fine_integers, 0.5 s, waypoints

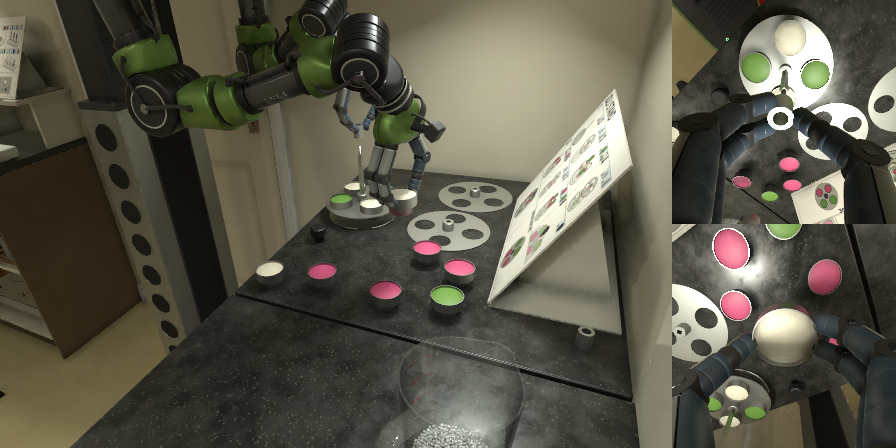R 559 -124 1043, 1 0 -100, -40 -92 0, 45, tips 0 -31 145, 12 32 146, -12 30 146. L 392 106 1078, -4 0 -100, 71 71 -3, 11, tips 0 14 145, 12 -14 146, -12 -13 146. Base. Camera 771 -762 1353, -41 78 -48, 90 43 -7
55928,-12391,104330,30747,-6346,221,4487,0,-3102,14501,1151,3163,14646,-1151,3026,14639,39181,10606,107820,-11923,-28697,298,1061,0,1415,14472,1152,-1404,14644,-1152,-1308,14583,0,0,0

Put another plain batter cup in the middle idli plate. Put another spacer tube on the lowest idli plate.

51757,-10036,102299,31036,-4738,232,2986,0,-2027,14252,1152,2273,14466,-1151,2191,14473,39071,10579,105969,-11919,-28686,319,0,0,592,14140,1151,-436,14269,-1151,-743,14398,12,5,2
